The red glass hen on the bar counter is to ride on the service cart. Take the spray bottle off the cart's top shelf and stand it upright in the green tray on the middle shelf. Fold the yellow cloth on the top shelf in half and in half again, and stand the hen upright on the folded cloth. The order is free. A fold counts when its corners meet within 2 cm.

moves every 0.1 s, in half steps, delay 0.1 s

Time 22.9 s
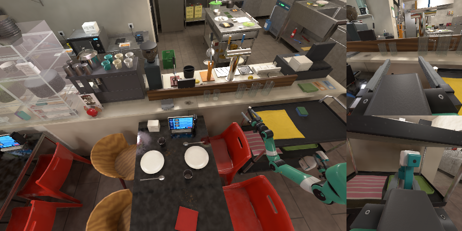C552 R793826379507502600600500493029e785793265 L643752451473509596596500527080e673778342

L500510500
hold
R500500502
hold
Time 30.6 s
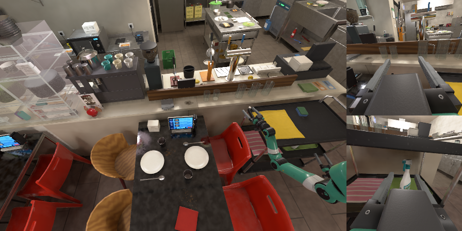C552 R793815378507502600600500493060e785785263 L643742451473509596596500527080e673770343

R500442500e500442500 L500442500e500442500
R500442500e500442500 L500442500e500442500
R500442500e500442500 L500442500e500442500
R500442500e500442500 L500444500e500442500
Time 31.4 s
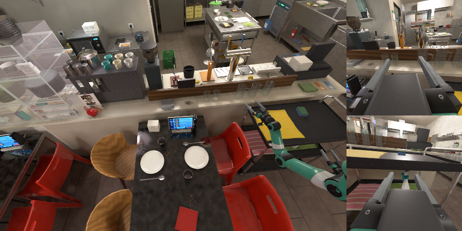C552 R793796378507502600600500493060e785767263 L643724451473509596596500527080e673752343

R500440500e500442500 L500440500e500442500
R500442500e500442500 L500442500e500442500
R500444500e500442500 L500444500e500442500
R500444500e500442500 L500442500e500442500
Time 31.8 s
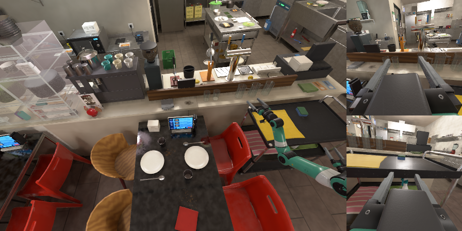C552 R793787378507502600600500493060e785758262 L643715451473509596596500527080e673743343

R500444500e500442500 L500444500e500444500
R500442500e500442500 L500442500e500444500
R500442500e500442500 L500442500e500442500
R500442500e500442500 L500442500e500442500
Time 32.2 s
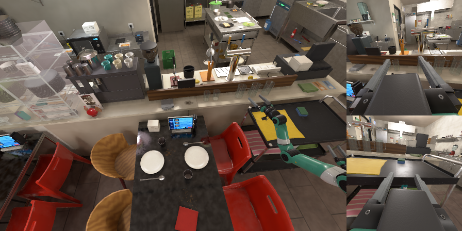C552 R793778378507502600600500493060e785749263 L643706451473509596596500527080e673734343

R500444500e500442500 L500444500e500442500
R500444500e500442500 L500444500e500442500
R500442500e500442500 L500444500e500442500
R500442500e500442500 L500442500e500442500
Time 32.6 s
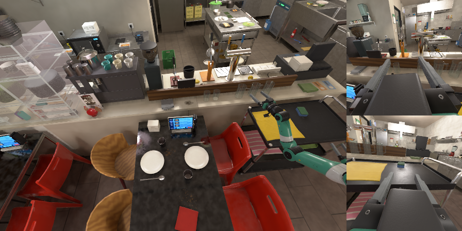C552 R793770378507502600600500493060e785740263 L643697451473509596596500527080e673725343

R500442500e500442500 L500442500e500442500
R500444500e500442500 L500442500e500442500
R500446500e498442502 L500446500e500444498
R500452500e499444506 L500454500e501446496
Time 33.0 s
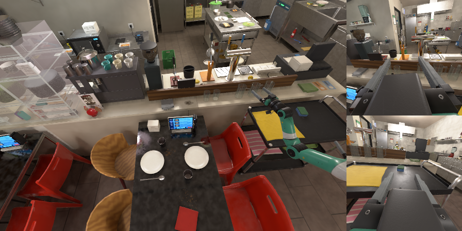C552 R793761378507502600600500493060e785731263 L643688451473509596596500527080e673716343

R500462500e499454504 L500464500e501456496
R500474500e501468504 L500474500e501470496
hold
hold
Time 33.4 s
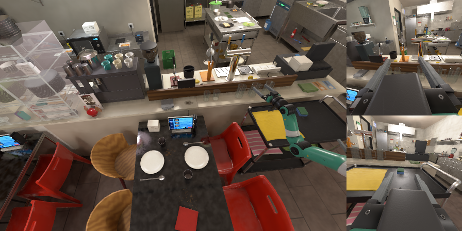C552 R793754378507502600600500493060e785723263 L643682451473509596596500527080e673709343

hold
hold
B501500500
B508501499
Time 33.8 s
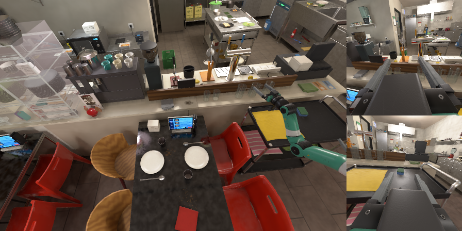C552 R793753378507502600600500493060e785722263 L643681451473509596596500527080e673708343

B521502499
B536503498
B548503497
B557504496
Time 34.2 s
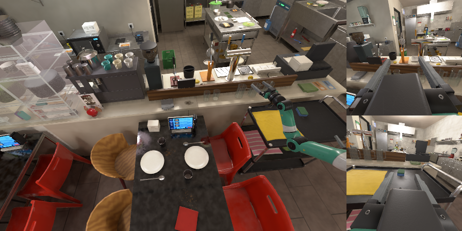C552 R791754388507502600600500493060e783722271 L641681462473509596596500527080e672708350

B562504496
B563505496
B560504496
B553504497
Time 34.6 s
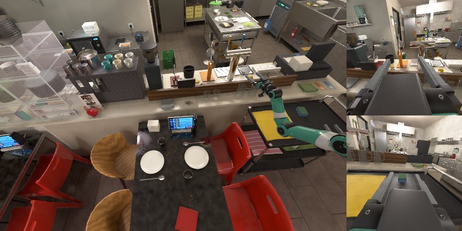C552 R788753413508502600600500492060e779722295 L639681488475509596597500526080e668708376

B544503498
B532503498
B517501499
hold
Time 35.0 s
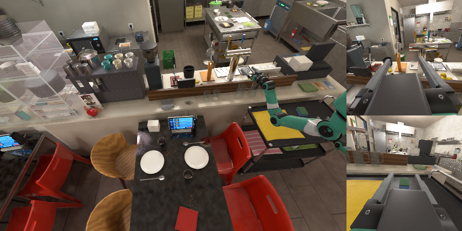C552 R786753430509502600600500491060e776722314 L637680506475509597597500525080e666708395

hold
hold
hold
hold
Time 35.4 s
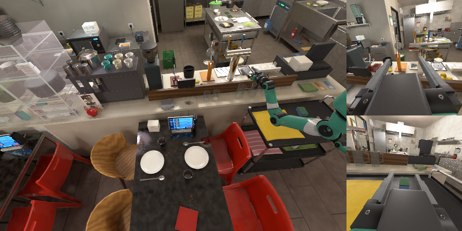C552 R786753429509502600600500491060e775722315 L637681506475509596597500525080e666708396

hold
R494508513496498501500 L510524497496502499500
R486516528490494502495 L523550490490502500491
R477526548482490501500 L540588484483504496500
R469534563476488502500 L551614478477506497485
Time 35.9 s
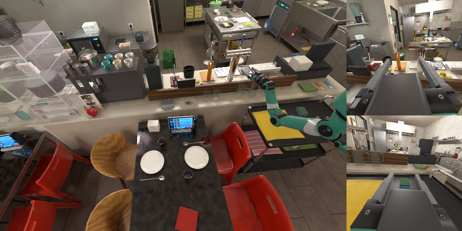C552 R785754431508504600600500492060e776723316 L638683505476511596597500524080e666709396

R463538573470486501500 L561634472473508496500
R457542575468486501492 L564642468471508496493
R453544576466488501500 L568646465471508494500
R451544576466490501500 L568648465469508495494
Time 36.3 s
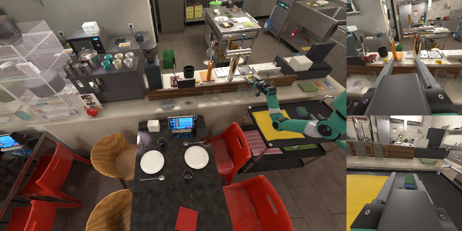C552 R781760441502517598600500498047e778726324 L647702502479523595598502521058e670715390

R451542576466492501500 L567648463469508495500
R451540576465494499493 L567646463469508495494
R449540575465494499500 L569646461469510495500
R446538573465494499500 L569646459469510495494
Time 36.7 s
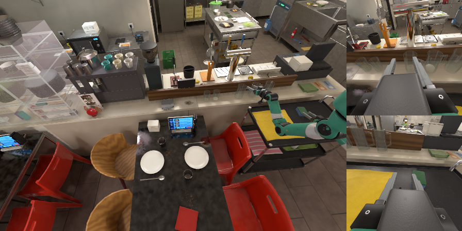C552 R774767454497534594600501503040e780730336 L657725496484539591599502517046e675720383

R446538571465496499500 L568644457469510495500
R446536571463498498492 L568644453467508495494
R446536569463500498500 L568644453467508495500
R446534569463500498495 L569642451467510495492
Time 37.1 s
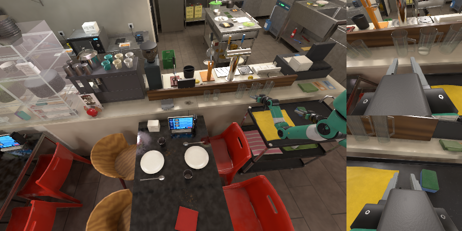C552 R766773465495551586600501505032e779732352 L668748489489554584599502512035e678723378

R447532565463500498500 L567638451467510495500
R451528560465500497500 L565630452469510495500
R459522549469500497500 L554608457473508496500
R469514537477500497500 L541582465479506497500
